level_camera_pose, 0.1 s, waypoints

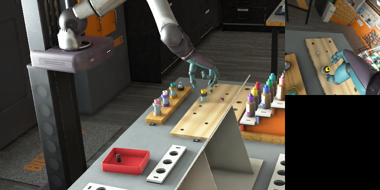R 173 652 1645, 0 100 0, 98 0 20, 45, tips 15 17 124, 24 77 125, 6 77 125, -10 40 66, -21 39 60. Base. Camera 733, -3 38 92, 100 8 0
R543663661500600500598500520045t500500500i500500500m500500500r500500500l500500500 B500500500

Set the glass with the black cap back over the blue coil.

R544663661500600500598500520045m500501500
